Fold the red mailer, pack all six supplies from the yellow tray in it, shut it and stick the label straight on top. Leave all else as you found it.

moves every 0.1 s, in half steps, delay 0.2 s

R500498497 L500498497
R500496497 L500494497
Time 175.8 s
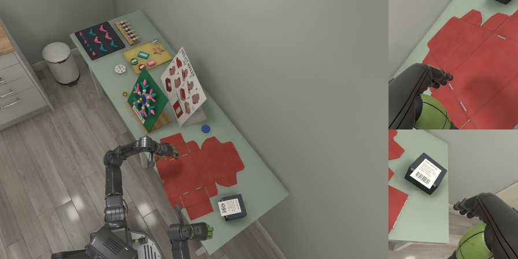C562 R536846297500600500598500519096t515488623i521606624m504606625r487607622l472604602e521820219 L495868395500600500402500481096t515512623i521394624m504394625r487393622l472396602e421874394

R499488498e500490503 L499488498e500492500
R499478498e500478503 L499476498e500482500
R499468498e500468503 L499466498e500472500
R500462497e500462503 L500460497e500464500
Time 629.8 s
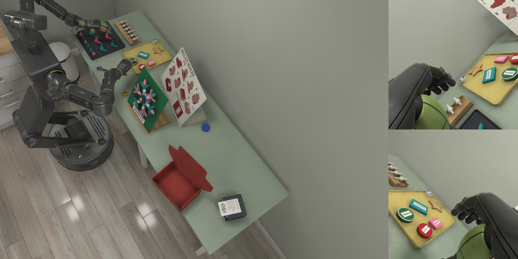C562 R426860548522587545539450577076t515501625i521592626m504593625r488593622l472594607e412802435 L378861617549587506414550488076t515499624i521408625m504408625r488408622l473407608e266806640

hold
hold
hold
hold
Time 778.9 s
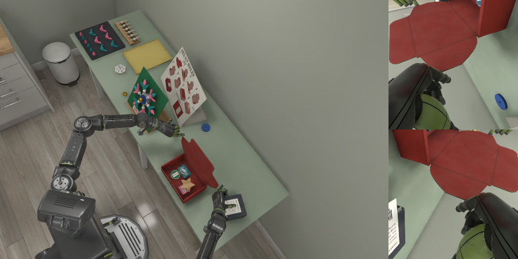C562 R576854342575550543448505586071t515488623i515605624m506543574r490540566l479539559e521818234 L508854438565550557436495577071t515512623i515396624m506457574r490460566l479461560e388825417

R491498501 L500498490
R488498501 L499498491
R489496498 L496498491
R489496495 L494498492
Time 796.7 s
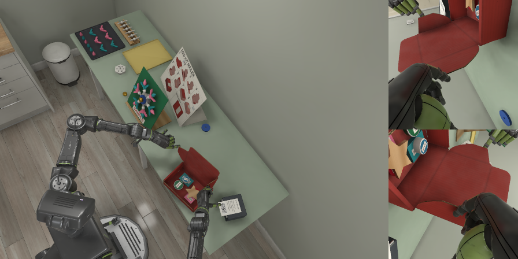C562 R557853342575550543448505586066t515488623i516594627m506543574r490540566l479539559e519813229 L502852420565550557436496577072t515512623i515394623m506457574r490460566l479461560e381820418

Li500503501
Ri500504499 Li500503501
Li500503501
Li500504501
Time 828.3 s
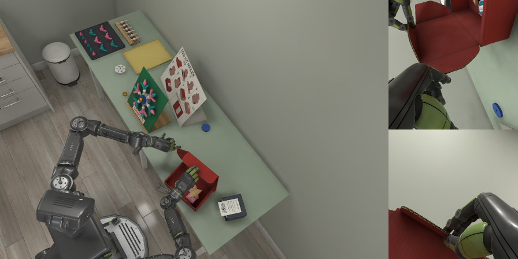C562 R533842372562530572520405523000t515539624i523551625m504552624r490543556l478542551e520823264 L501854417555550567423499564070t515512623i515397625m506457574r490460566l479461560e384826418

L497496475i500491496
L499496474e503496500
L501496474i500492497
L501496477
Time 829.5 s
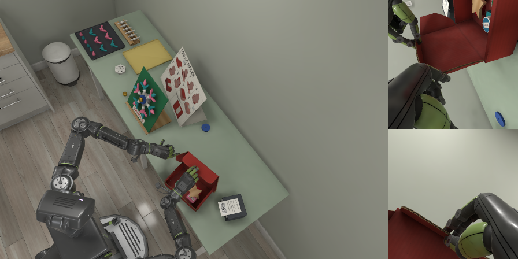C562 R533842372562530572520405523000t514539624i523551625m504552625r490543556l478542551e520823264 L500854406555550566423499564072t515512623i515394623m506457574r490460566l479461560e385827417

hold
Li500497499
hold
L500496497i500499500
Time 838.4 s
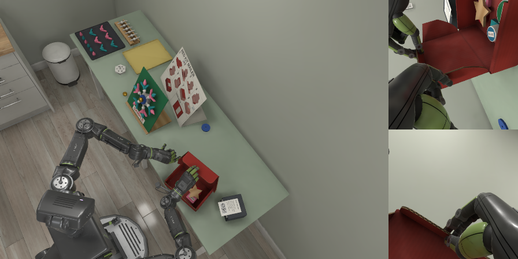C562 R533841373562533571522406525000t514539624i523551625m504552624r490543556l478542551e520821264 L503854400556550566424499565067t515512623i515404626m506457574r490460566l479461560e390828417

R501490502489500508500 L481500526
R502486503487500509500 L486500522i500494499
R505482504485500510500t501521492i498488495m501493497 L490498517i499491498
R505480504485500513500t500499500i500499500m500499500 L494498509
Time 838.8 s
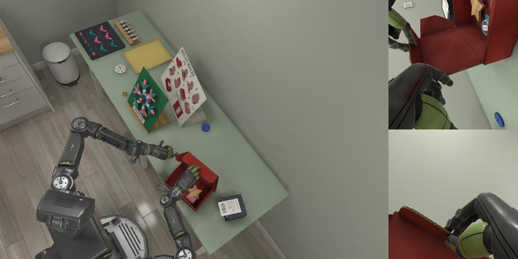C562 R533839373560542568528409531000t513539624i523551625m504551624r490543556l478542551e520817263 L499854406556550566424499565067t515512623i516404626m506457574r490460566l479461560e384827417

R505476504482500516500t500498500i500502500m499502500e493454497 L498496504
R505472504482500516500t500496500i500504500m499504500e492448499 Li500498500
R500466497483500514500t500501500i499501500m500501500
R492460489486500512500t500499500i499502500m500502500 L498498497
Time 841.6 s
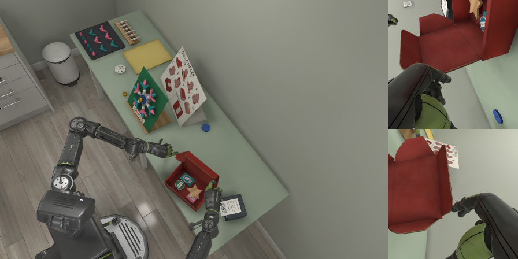C562 R559832337551573545464471589092t515493625i524600626m506600626r490540566l479539559e508781232 L498854408555550566424499565071t515512623i515396624m506457574r490460566l479461560e382827418

R537522476488478484500t500497499i500503499m500503500e524542503
R534524483491478484500e523546505
R532526490494480482500t500498500i500502500m500502500e522550507
R527532500499482481500e521556509
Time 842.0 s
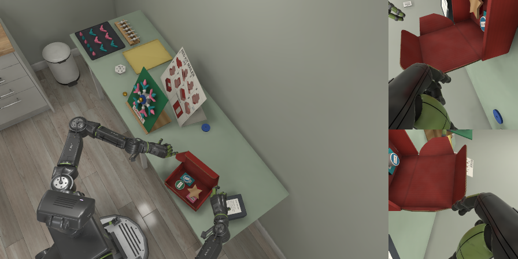C562 R567837333552571548446484583096t515491624i524603625m506604625r490540566l479539559e513789232 L498854408555550566424499564071t515512623i515396624m506457574r490460566l479461560e382827418

R526536509504484482500t500499500i500501500m500501500e521560512
R525538514506484481500
R523538518508486480500t500499500m500501500
R520536518508486480500
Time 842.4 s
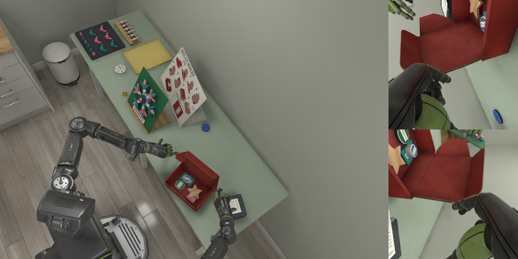C562 R574845334555563555434492575096t515489623i524605625m506605625r490540566l479539559e517801233 L498854408555550566424499564071t515512623i515396624m506457574r490460566l479461560e382827418

R519534516507486483500t500499500i500501500
R516526513505488487500
R511518509505492489500
hold
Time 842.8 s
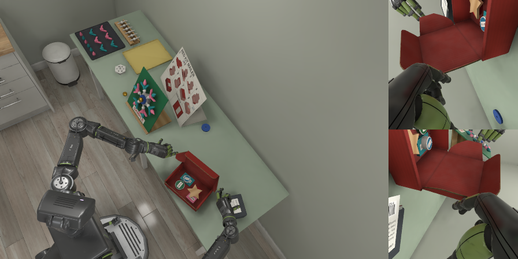C562 R579852338556553564426498567096t515488623i524605625m506606625r490540566l479539559e521811238 L498854408555550566424499564071t515512623i515396624m506457574r490460566l479461560e382827418

hold
hold
hold
hold
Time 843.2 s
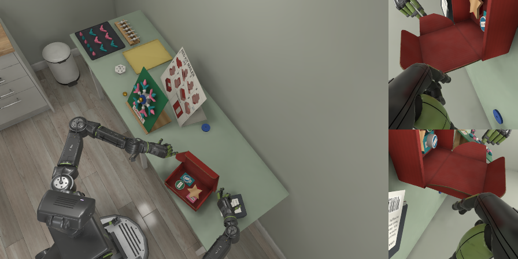C562 R580854339556550566424500565096t515488623i524605625m506606625r490540566l479539559e521814240 L498854408555550566424499564071t515512623i515396624m506457574r490460566l479461560e382827418

hold
R497498500
L498498501
R497498500
L497498500
R497498500
hold
R497498500
hold
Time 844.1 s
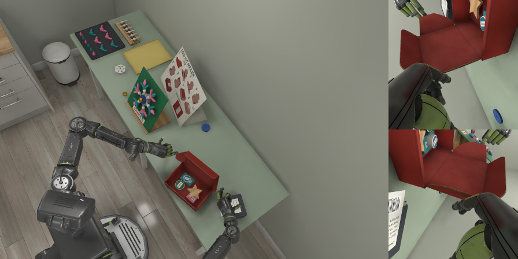C562 R580854339556550566424500565096t515488623i524605625m506606625r490540566l479539559e521814240 L498854408555550566424499564071t515512623i515396624m506457574r490460566l479461560e382827418

Ri497501499m499488501
Ri494501499m499457488
Ri493502499m500442464
Ri494503498m501458455
Rm501482467
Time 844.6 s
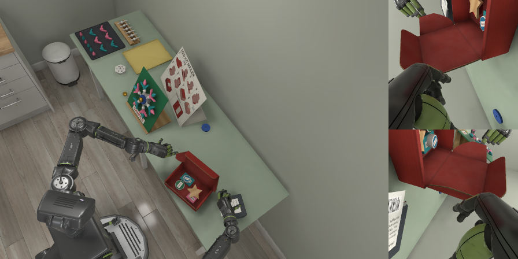C562 R580854339556550566424500565085t515488623i519602625m505574620r490540566l479539559e521814240 L498854408555550566424499564071t515512623i515396624m506457574r490460566l479461560e382827418

Rm501496486
Ri500501500m500498493
hold
Rm500500497
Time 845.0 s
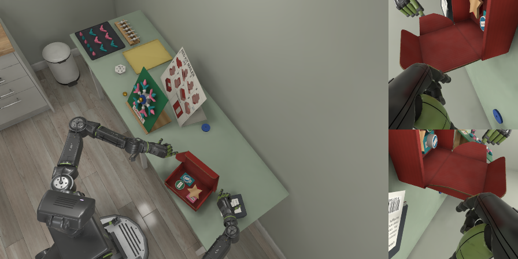C562 R580854339556550566424500565072t515488623i515605623m506544578r490540566l479539559e521814240 L498854408555550566424499564071t515512623i515396624m506457574r490460566l479461560e382827418

hold
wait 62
R495498503
R492498506 L500496500
R488498511 L502496499500498500500
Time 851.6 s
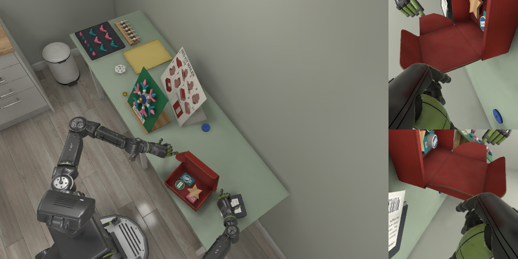C562 R580854339556550566424500565072t515488623i515606624m506544575r490540566l479539559e521814240 L498854408555550566424499564071t515512623i515396624m506457574r490460566l479461560e382827418

R486498512 L500496497
R485498513 L499496496500498500500
R486498512 L499496496500496500500
R484496512 L503496490
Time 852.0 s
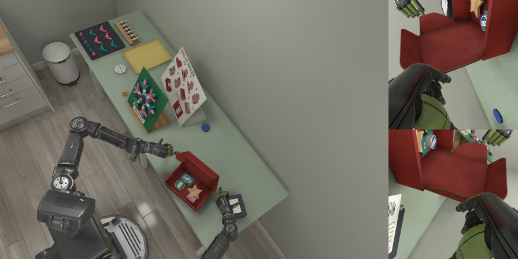C562 R578854342556550566424500565072t515488623i515606624m506544575r490540566l479539559e521814241 L498854408555550567423499564071t515512623i515396624m506457574r490460566l479461560e383827417

R481496508 L506496484
R482496506 L506498481
R481494504 L506498484500502500500
R479496505499502498500 L507498495500504500500i500497499
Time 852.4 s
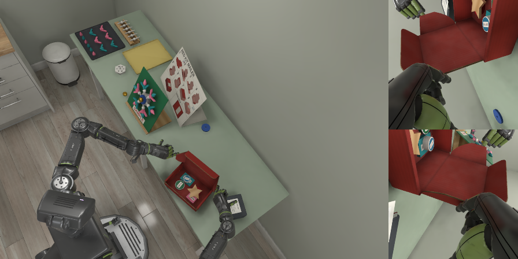C562 R575854344556550566424500565072t515488623i515605624m506544575r490540566l479539559e521814241 L499854406554550568422499563070t515512623i515396624m506457574r490460566l479461560e385827417

R477496506499506498500 L506496505500506500500
R476498505500508500500 L508498511500510500500
R475498503500510500500i500502499 L506498515502510499500i500498499
R475498503500510500500i500503499 L506498515502510499500
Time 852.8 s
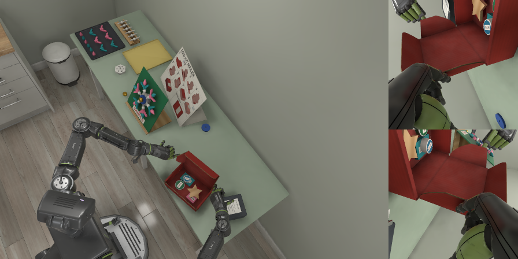C562 R571854345559550564426501567071t515488623i515604624m506544575r490540566l479539559e521812239 L501854405556551566424499565071t515512623i515394624m506457574r490460566l479461560e386827417

R475496503500508500500 L506496515500508500500i500499500
R476498505500508500500i500503499 L506496515500508500500
R476500507500510500500i500503499 L506496515499510498500e498480501
R476500507500510500500 L506498515499510498500e501480502
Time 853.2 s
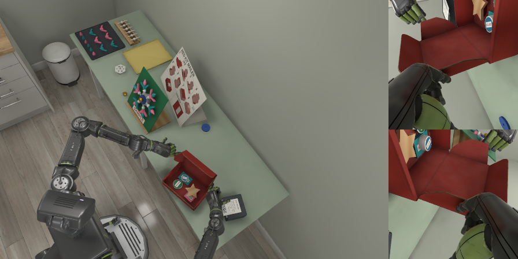C562 R566854346563550560431501572072t515488623i515605624m506544575r490540566l479539559e520808237 L503854409561550562429499571071t515512623i515395624m506457574r490460566l479461560e385826417

R474498509500508500500 L504496517500510500500
R473496507500508500500 L505498514500510500500
R475494506500510500500i501503499 L506496515500510500500
R479494505500510500500 L506498513500508500500
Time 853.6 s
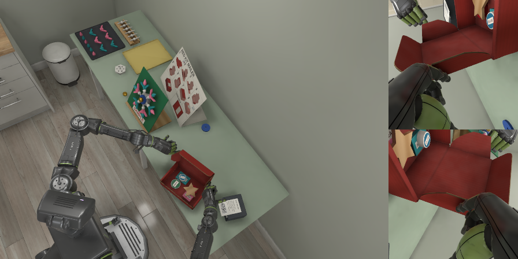C562 R562854348567550555436501577072t515488623i515605624m506544575r490540566l479539559e519804237 L505853412565550557435499576072t515512623i515394624m506457574r490460566l479461560e385822418

R481498504500508500500 L506498513500508500500
R487498502i500503499 L505500507
R493498500 L504496502
L502498496i499500500
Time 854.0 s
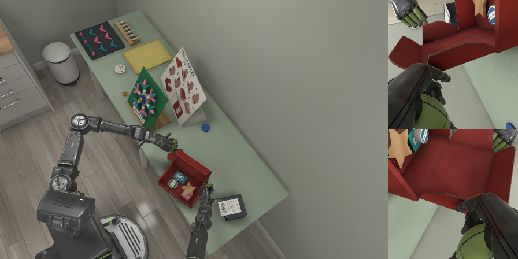C562 R558854349570550550441501581072t515488623i516606624m506544575r490540566l479539559e518799239 L507853415569550552440499580072t515512623i515394623m506457574r490460566l479461560e385818417

L501498494
Ri499502499 L500498493
hold
hold
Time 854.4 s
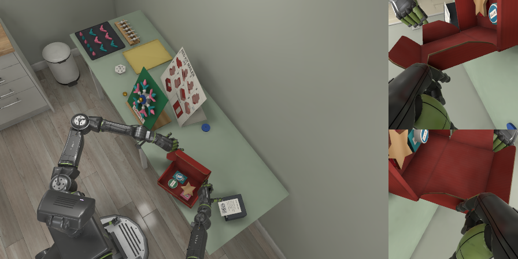C562 R558854349570550550442501581072t515488623i516606624m506544575r490540566l479539559e518798239 L507853415569550552440499580071t515512623i515394624m506457574r490460566l479461560e386818417

Li501499500
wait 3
R497498500
Ri500503498
hold
hold
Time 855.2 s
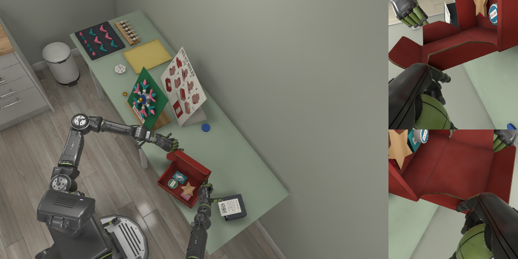C562 R557854349570550550441501581072t515488623i515605624m506544575r490540566l479539559e518798239 L507853415569550552440500580071t515512623i515395624m506457574r490460566l479461560e386818417

Ri500501500
Ri500498501
Ri500495502 Li500498499
Ri500494502
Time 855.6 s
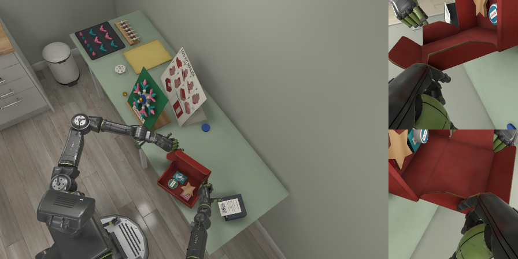C562 R557854349570550550441501581072t515488623i515606623m506544575r490540566l479539559e518798239 L507853415569550552440499580071t515512623i515395624m506457574r490460566l479461560e386818417

Ri500495501
Ri500496501
hold
Ri500498501
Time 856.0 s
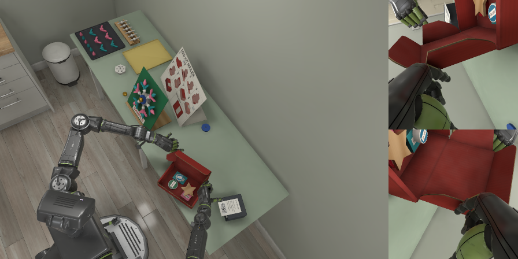C562 R557854349570550550441501581068t515488623i515598625m506544575r490540566l479539559e518798239 L507854415569550552440499580072t515512623i515394623m506457574r490460566l479461560e386818417

hold
hold
Li500501500
Ri500501499 Li500502500
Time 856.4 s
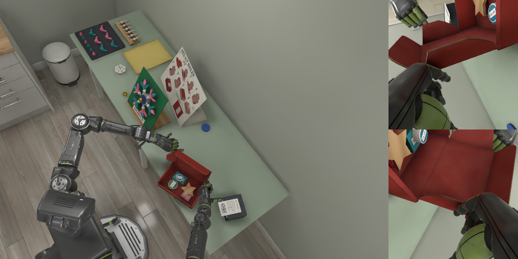C562 R557854349570550550441501581067t515488623i515595626m506544575r490540566l479539559e518798239 L507854415569550552440499580072t515512623i515394623m506457574r490460566l479461560e386818417

Ri500502499 Li500502501
Li500502501
hold
Li500499500
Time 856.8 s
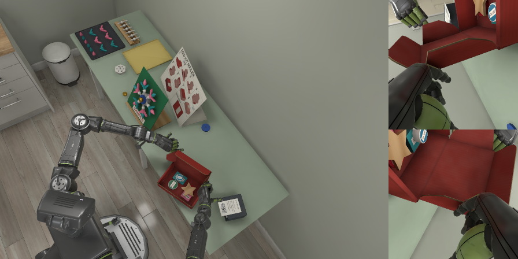C562 R557854349570550550441501581067t515488623i515596626m506544575r490540566l479539559e518798239 L507853415569550552440499580071t515512623i515396624m506457574r490460566l479461560e386818417

Li500497499
hold
Ri500500501
hold
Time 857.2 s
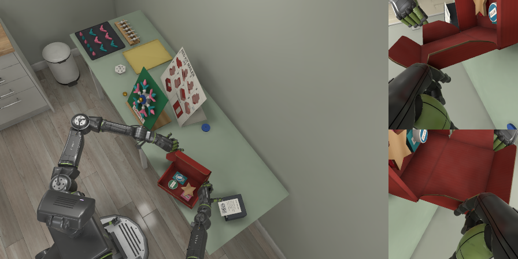C562 R557854349570550550441501581067t515488623i515596626m506544575r490540566l479539559e518798239 L507853415569550552440499580071t515512623i515396624m506457574r490460566l479461560e386818417

hold
hold
Ri500502499
Ri500504498
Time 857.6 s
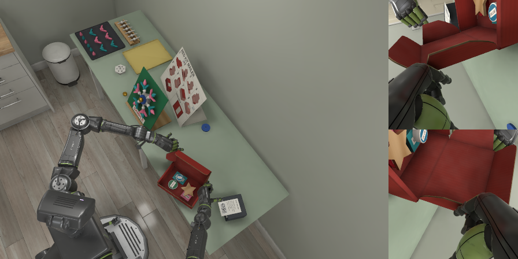C562 R557854349570550550441501581067t515488623i515596627m506544575r490540566l479539559e518798239 L507853415569550552440499580070t515512623i515398625m506457574r490460566l479461560e386818417

Ri500506498
Ri500506498
Li500496499
Ri501502499
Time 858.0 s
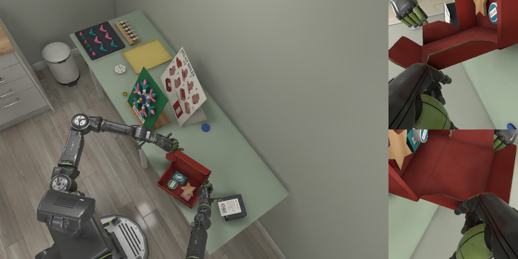C562 R557854349570550550441501581069t515488623i515599625m506544575r490540566l479539559e518798239 L507853415569550552440499580070t515512623i515398625m506457574r490460566l479461560e386818417

Ri501501500
Ri500499500 Li500498499
Ri500498501
Ri500497501
